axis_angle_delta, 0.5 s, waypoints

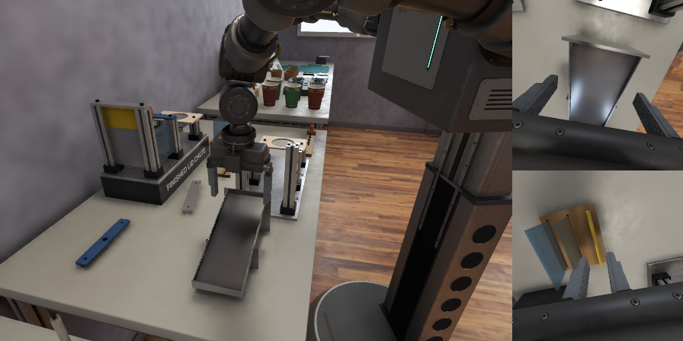R 488 -535 937, -1 1 -100, -95 32 1, 26. L 505 89 941, 0 0 -100, -94 34 0, 110. Base. Camera 519 652 1301, -8 -88 -47, -100 8 1

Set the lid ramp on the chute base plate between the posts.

right position: 0.1 -0.5 -5.1; rotation: -0.91 -0.41 0.05 0.3
left position: 0.0 0.0 -0.4; rotation: 0.00 0.98 0.20 0.1
